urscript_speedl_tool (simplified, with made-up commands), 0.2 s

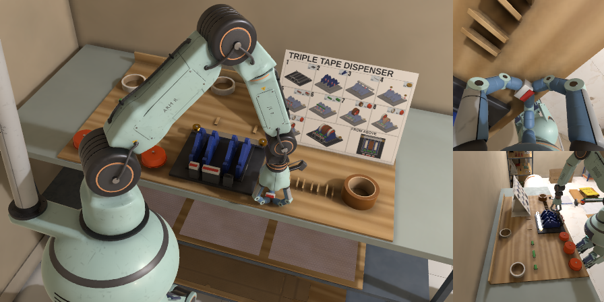R 168 1025 863, 0 100 0, -11 0 -99, 16, tips 0 -20 132, 12 8 132, -11 8 132. Base. Camera 1035, 2 69 72, 100 -3 0

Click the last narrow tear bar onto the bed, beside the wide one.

speedl(in_tool([0.000, 0.000, -0.047, 0.00, 0.00, 0.00]), a=5)
rq_move(253)
set_thumb([0.000, 0.000, 0.000])
set_index([0.000, 0.000, 0.000])
set_middle([0.000, 0.000, 0.000])
set_base([0.000, 0.000, 0.00])
